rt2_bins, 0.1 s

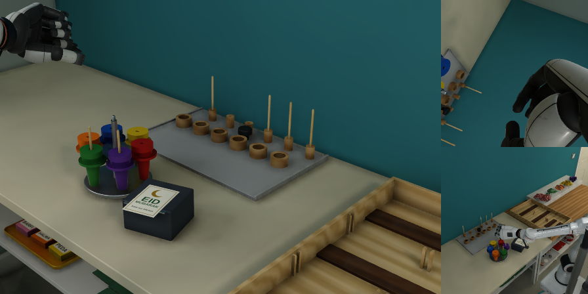R 551 254 347, 84 -42 -34, 44 90 -1, 7, tips 24 46 154, 25 87 156, 9 62 105, -14 57 94, -30 56 84. Base. Camera -220 -876 779, 66 61 -44, 68 -73 0

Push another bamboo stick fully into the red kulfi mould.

0 127 128 129 128 128 128 242 128 128 128 128 128 128 128 128 128 128 128 128 128 128 128 135 129 128
